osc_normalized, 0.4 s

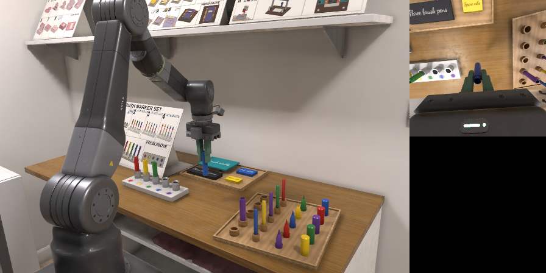R 553 67 156, 0 -1 -100, 0 -100 1, 17. Base. Camera -267 -615 529, 74 61 -27, 63 -78 -4

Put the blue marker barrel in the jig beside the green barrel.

[-0.094, 0.552, 0.004, 0.000, 0.000, 0.000, 0.79, 0.000, 0.000, 0.000]
